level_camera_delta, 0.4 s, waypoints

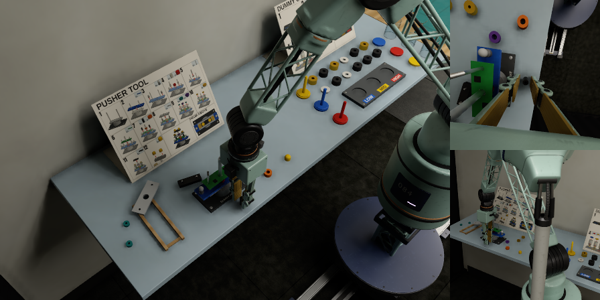R 50 1162 771, 0 100 0, 66 0 -75, 31. Base. Camera 1197, 0 77 64, 100 0 0

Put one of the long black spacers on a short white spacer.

R500500500500500500469 B500500500
